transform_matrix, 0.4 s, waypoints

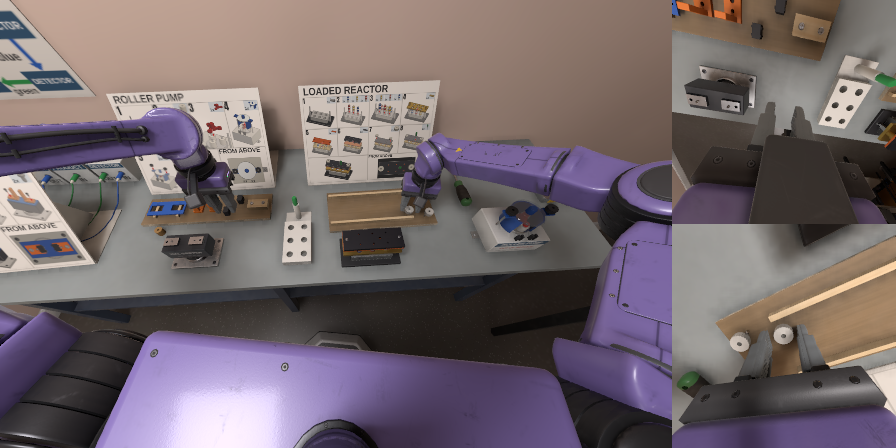R 555 -190 39, 0 0 -100, 6 100 0, 36. L 425 308 161, 0 0 -100, 15 -99 0, 25. Base. Head 5 59. Camera 119 6 620, 52 5 -85, 9 -100 0
right matrix: -0.998 0.062 -0.005 0.555 0.062 0.998 0.002 -0.190 0.005 0.002 -1.000 0.039; gripper: 0.036
left matrix: 0.988 0.154 -0.003 0.425 0.154 -0.988 0.001 0.308 -0.003 -0.001 -1.000 0.161; gripper: 0.025
base: 0.000 0.000 0.000
head: 0.088 1.023

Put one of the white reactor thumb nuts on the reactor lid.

right matrix: -0.998 0.062 -0.003 0.555 0.062 0.998 0.002 -0.190 0.003 0.002 -1.000 0.029
left matrix: 0.989 0.147 0.005 0.425 0.147 -0.989 0.000 0.308 0.005 0.000 -1.000 0.162
